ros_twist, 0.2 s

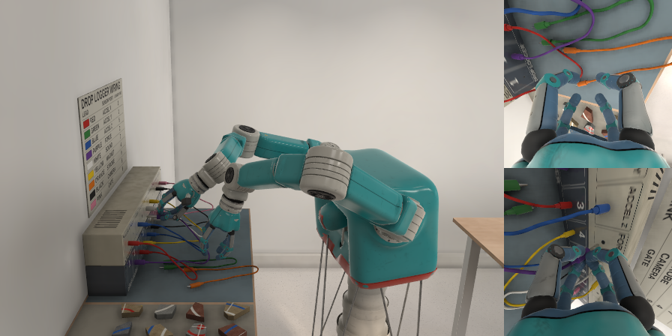R 642 -12 131, 76 -11 -64, 35 -77 54, 6, tips 0 -15 122, 5 0 118, 0 5 118, -13 0 122. L 511 144 82, 34 -5 -94, -76 -60 -24, 36, tips 0 25 123, 25 0 123, 0 -25 123, -25 0 123. Base. Camera 607 1255 650, -17 -94 -29, -99 17 2

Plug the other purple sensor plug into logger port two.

right_twist: {linear: {x: 0.028, y: -0.003, z: 0.007}, angular: {x: 0.00, y: 0.00, z: -0.07}}
right_gripper: {position: 0.000}
right_thumb: {thumb_x: 0.000, thumb_y: 0.000, thumb_z: 0.000}
right_index: {index_x: 0.000, index_y: 0.000, index_z: 0.000}
right_middle: {middle_x: 0.000, middle_y: 0.000, middle_z: 0.000}
right_ring: {ring_x: 0.000, ring_y: 0.000, ring_z: 0.000}
left_twist: {linear: {x: 0.000, y: 0.000, z: 0.000}, angular: {x: 0.00, y: 0.00, z: 0.00}}
left_gripper: {position: 0.036}
left_thumb: {thumb_x: 0.000, thumb_y: 0.000, thumb_z: 0.000}
left_index: {index_x: 0.000, index_y: 0.000, index_z: 0.000}
left_middle: {middle_x: 0.000, middle_y: 0.000, middle_z: 0.000}
left_ring: {ring_x: 0.000, ring_y: 0.000, ring_z: 0.000}
cmd_vel: {linear: {x: 0.000, y: 0.000}, angular: {z: 0.00}}
